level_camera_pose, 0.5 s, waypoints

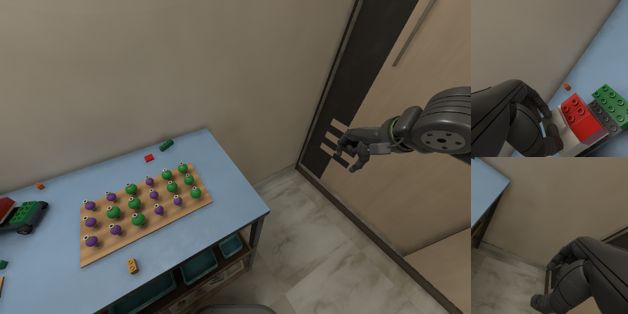R 270 320 300, 1 100 0, -17 1 98, 26, tips 13 13 105, 13 66 105, 5 37 62, -8 33 56, -18 33 50. L -682 419 231, 0 100 0, 20 0 -98, 3, tips 14 -27 90, 15 -49 91, 6 -36 61, -9 -34 55, -18 -33 49. Base. Head 0 46. Camera 525, 0 72 70, 100 0 0
R568580325501600500483501598026t500500500i500500500m500500500r500500500l500500500 L330605308500600500520500402003t500500500i500500500m500500500r500500500l500500500 B500500500 E500500

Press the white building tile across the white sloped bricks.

Ri500499500m499500500r500500499l500500499 L330608308500600500520500402004t500499501i499497501m500500501r500500501
